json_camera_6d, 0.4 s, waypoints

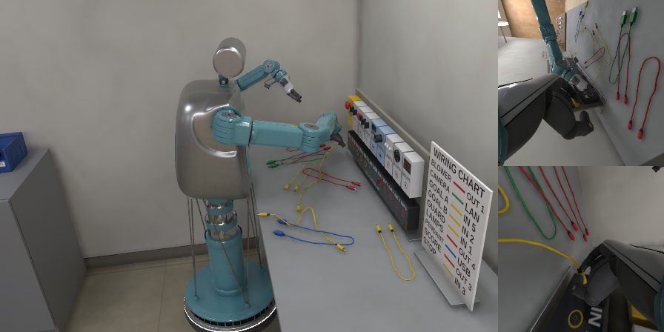R 429 -95 2065, 63 66 41, -14 -42 90, 2, tips 17 34 106, 19 57 107, 7 45 62. L 250 -315 2182, 73 59 34, -8 -43 90, 11, tips 17 -28 106, 18 -66 108, 6 -44 75. Base. Camera 921, -9 -89 -44
{"right": {"position": [0.429, -0.095, 2.065], "rotation": [-0.765, 0.620, 0.172, -0.140, -0.422, 0.896], "gripper": 0.002, "thumb": [0.017, 0.034, 0.106], "index": [0.019, 0.057, 0.107], "middle": [0.007, 0.045, 0.062]}, "left": {"position": [0.250, -0.315, 2.182], "rotation": [-0.676, 0.687, 0.265, -0.080, -0.426, 0.901], "gripper": 0.011, "thumb": [0.017, -0.028, 0.106], "index": [0.018, -0.066, 0.108], "middle": [0.006, -0.044, 0.075]}, "base": [0.000, 0.000, 0.000]}

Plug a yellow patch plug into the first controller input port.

{"right": {"position": [0.439, -0.098, 2.065], "rotation": [-0.765, 0.621, 0.173, -0.140, -0.422, 0.896], "gripper": 0.000, "thumb": [0.017, 0.040, 0.104], "index": [0.021, 0.050, 0.103], "middle": [0.007, 0.044, 0.063]}, "left": {"position": [0.250, -0.315, 2.182], "rotation": [-0.676, 0.687, 0.265, -0.079, -0.426, 0.901], "gripper": 0.012, "thumb": [0.017, -0.028, 0.107], "index": [0.018, -0.066, 0.107], "middle": [0.006, -0.044, 0.075]}, "base": [0.000, 0.000, 0.000]}
